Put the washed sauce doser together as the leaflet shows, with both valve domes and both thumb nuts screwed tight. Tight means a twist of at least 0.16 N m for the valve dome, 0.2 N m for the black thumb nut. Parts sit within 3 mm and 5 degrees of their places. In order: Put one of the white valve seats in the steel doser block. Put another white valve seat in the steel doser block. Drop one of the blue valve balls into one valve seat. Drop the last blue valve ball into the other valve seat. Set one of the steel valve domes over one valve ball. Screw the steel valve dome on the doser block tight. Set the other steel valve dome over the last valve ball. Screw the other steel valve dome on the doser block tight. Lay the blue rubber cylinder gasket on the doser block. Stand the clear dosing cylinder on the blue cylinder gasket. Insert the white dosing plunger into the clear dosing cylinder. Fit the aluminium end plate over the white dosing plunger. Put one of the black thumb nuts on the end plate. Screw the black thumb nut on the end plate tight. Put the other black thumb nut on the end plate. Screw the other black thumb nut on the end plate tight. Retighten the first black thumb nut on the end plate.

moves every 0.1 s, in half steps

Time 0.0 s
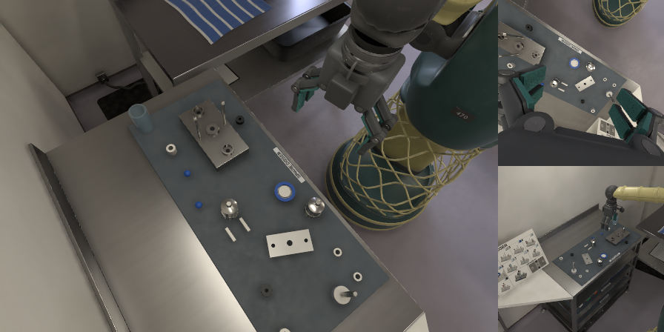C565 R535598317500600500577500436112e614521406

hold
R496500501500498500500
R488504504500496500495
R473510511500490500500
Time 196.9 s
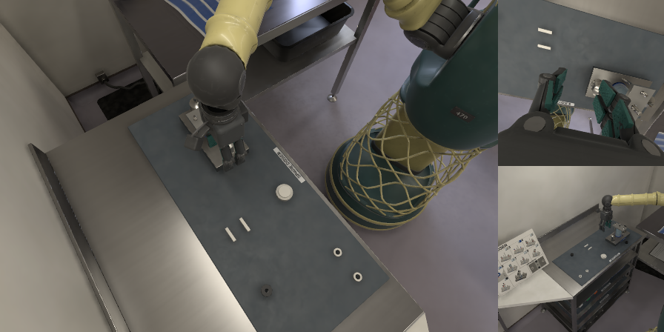C565 R489642325500600500447500585056e528573440

R530516414498504500500e504496424
R529518416500506500500e505498422
R528520414e509500419
R529518410498504500495e511502419
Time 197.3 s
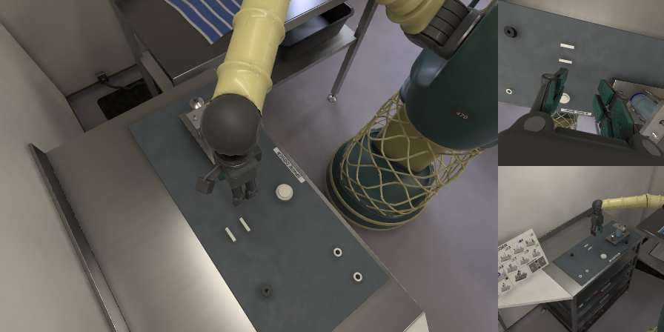C565 R495646306501600501450500587052e529573422

R531516410498504500500e513504419
R532516413498504502500e513506421
R532516413498504502500
R530516414498504500496
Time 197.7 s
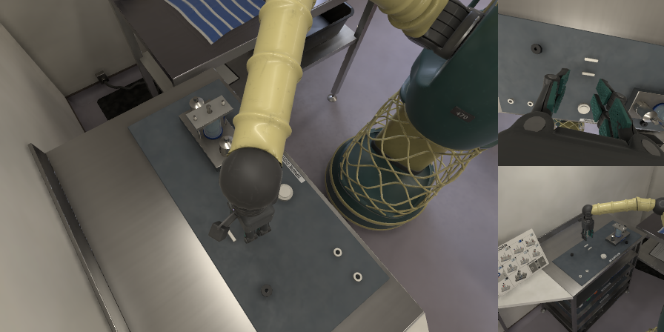C565 R501649289500600500453500588050e533574404

R530516414500504500500
R530514414500504500500
R530516412498504500500
R530522414498504500496
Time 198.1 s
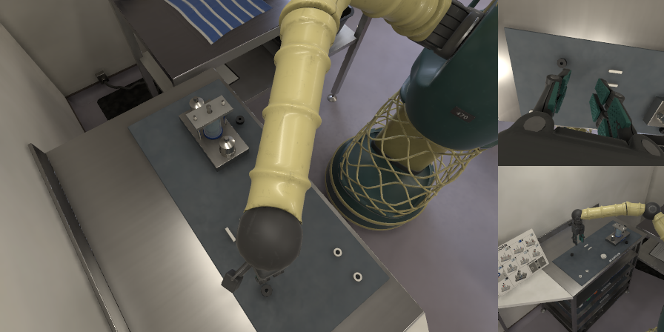C565 R507652271500600501455500589046e538578385

R530536422498504500500
R524552437498504502500e512536441
R512572465e496538466
R504586489
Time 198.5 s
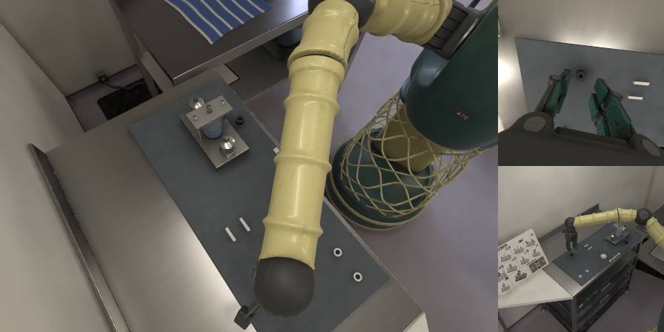C565 R512666257500600501458499591042e541585372

R500584502
R499572504
R500548502
R500530500
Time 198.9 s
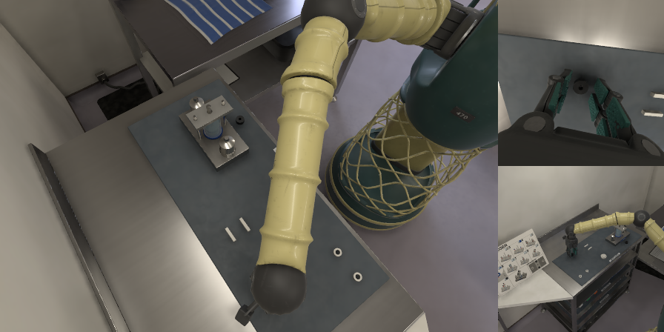C565 R512679257500600500457500590042e539590371

R500514500
hold
hold
hold
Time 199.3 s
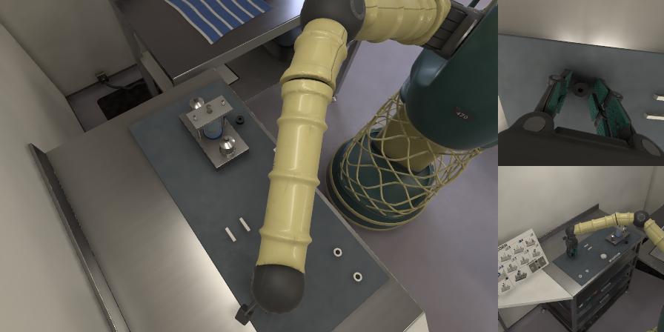C565 R512681257500600500457500591042e538591370

hold
hold
R502498500500500500491
hold
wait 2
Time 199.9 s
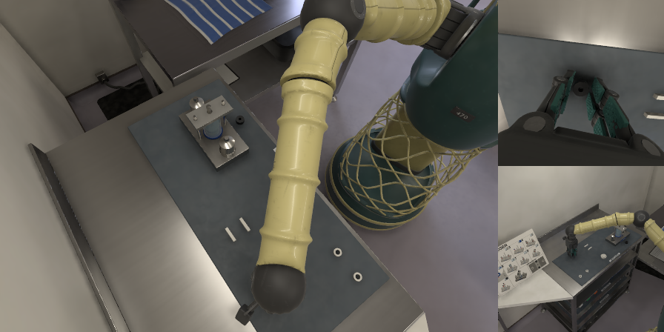C565 R512680257500600500458500591033e538591371

hold
hold
R502498500500500500467
hold
hold
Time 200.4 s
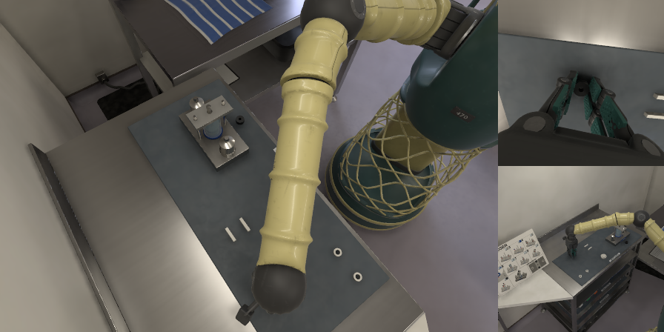C565 R512680257500600500458500591024e538591370

R500500500
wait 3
R500488498
R500474498
R502454498
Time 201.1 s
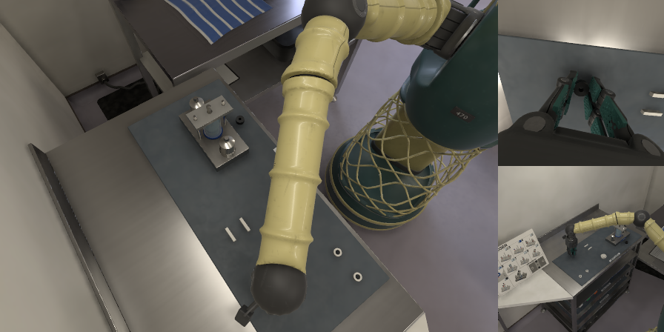C565 R512677257500600500458500591024e539590371

R502436498
R500418500e510476509
R498410502
R495410509
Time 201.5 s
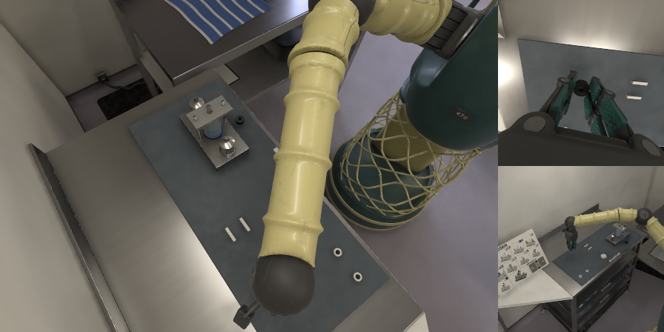C565 R512659257500600500457500591024e541584372

R493416519
R486432539502498500500
R476452561500496500500
R466470575500496500500
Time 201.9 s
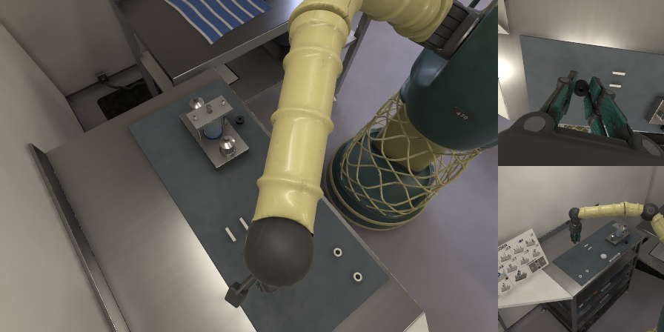C565 R509647265499600500456500590024e541577381

R461478582500496500500e470484576
R463484581502496498500e468492576
R461486582502496498500
R459484584502496500500
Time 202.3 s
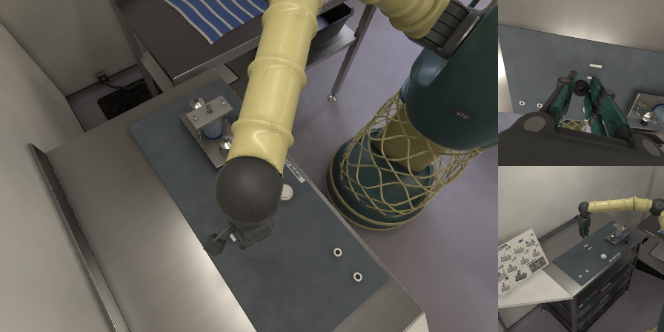C565 R499643285500600500453500588024e535574398

R461484584502496500500
R463484581500496500500
R463486581500496500500
R465484583502496500500e482502576
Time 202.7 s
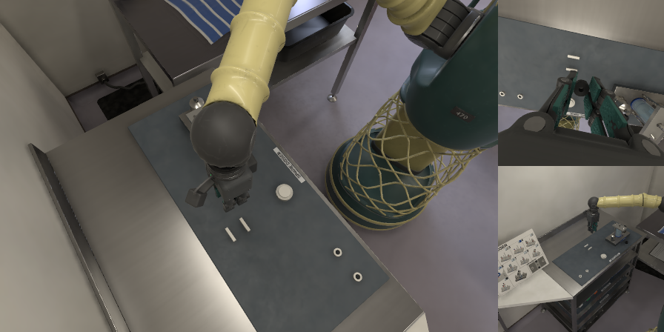C565 R491640303500600499450501587024e531572414

R468484585502496500500
R465484583502496500500
R465484579500496500500
R463482579500494500500
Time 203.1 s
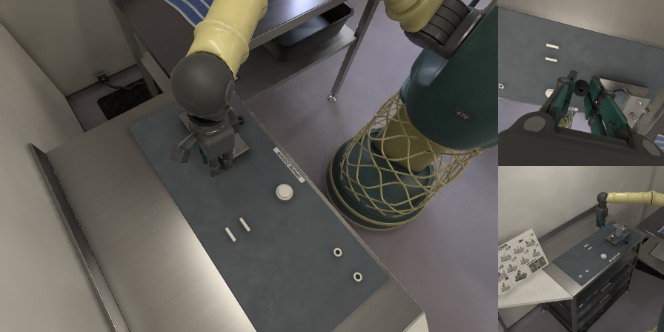C565 R483637321500600499448501585024e528573431

R463482581
R465484583502496500500e493514566
R467484581502496500500e495516566
R467484581502496500500e496514563
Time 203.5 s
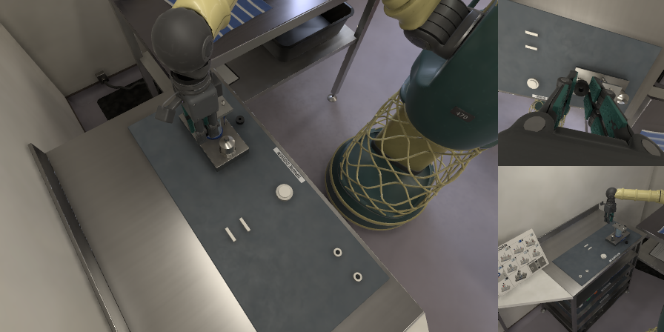C565 R475633339500600499445501583024e527575446

R467484579502496500500e498514561
R466500577502496502500
R467518570500496502500
R477540546
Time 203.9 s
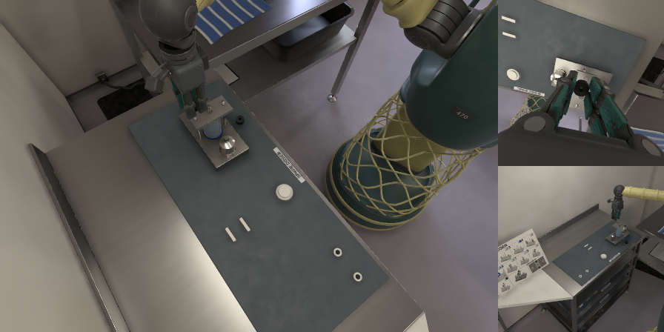C565 R468635354500600499442500582024e526579459

R489554520
R498550502502500500500
R502530498
R504510499
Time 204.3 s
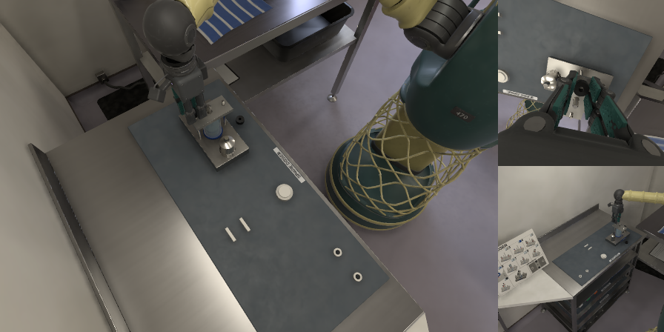C565 R467644356500600500442500582024e525583461

hold
hold
hold
hold
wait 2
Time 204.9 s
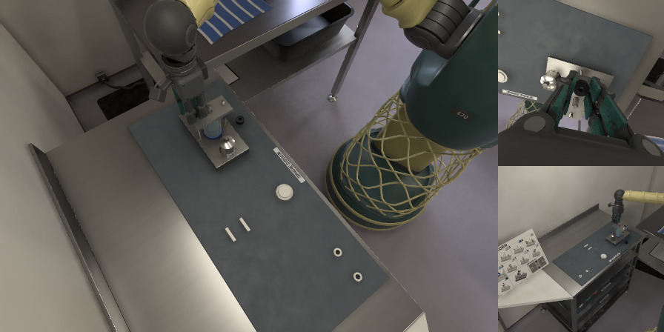C565 R467644356500600500442500582024e525583461

R502502500
R502502502
R502502502
R502502502
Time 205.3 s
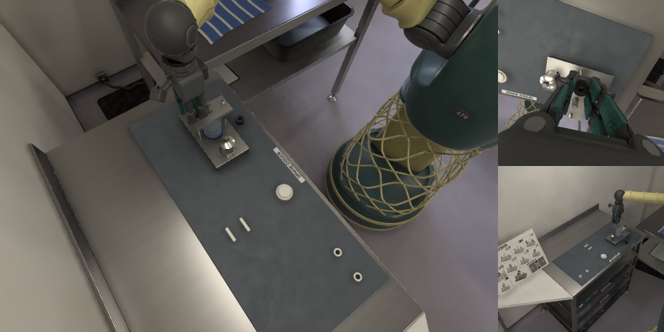C565 R467645356500600500442500582024e525583462

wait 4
R502498500
hold
hold
R504500501
hold
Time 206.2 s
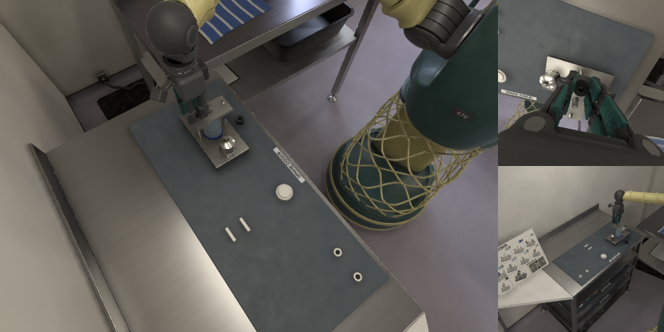C565 R467645356500600500442500582024e525583462

R502500502
R502502500
R502502500
R502502500
